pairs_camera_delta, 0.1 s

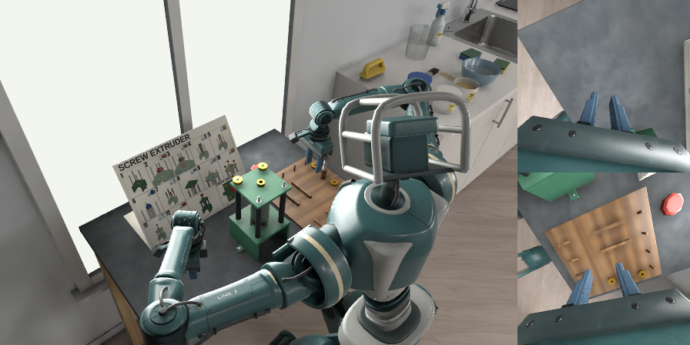R 185 -27 1408, -3 73 68, -53 -59 61, 42. L -185 277 1176, -3 73 69, -13 -68 72, 22. Base. Camera 1090, 2 -73 -68

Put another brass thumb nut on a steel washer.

R: position x=+20 y=+5 z=+23 rotation rx=+0.9 ry=-13.3 rz=-12.0 | L: position x=+0 y=+0 z=+0 | base forward=+0 left=+0 turn_left=+0.0
